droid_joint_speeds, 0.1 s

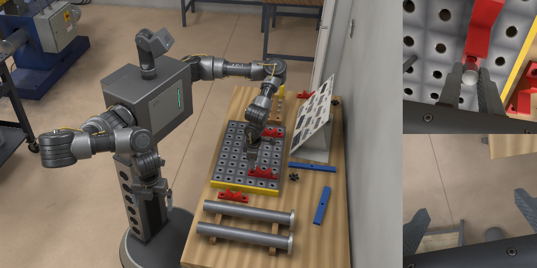R joints 148 56 -133 132 -76 27 -138, 376 -384 1172, 0 0 -100, 90 45 0, 110. L joints 95 27 -112 115 -70 -4 19, 451 188 952, 0 0 -100, 38 -92 0, 20. Torso joints 815. Base. Camera 1069 -999 2238, -47 61 -64, 81 58 -3

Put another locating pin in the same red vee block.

[0.00, 0.01, 0.00, 0.00, 0.00, 0.00, -0.01, 0.00, -0.11, -0.03, -0.03, -0.09, 0.05, -0.09, -0.06, 1.00, 0.000, 0.000, 0.000, 0.00]
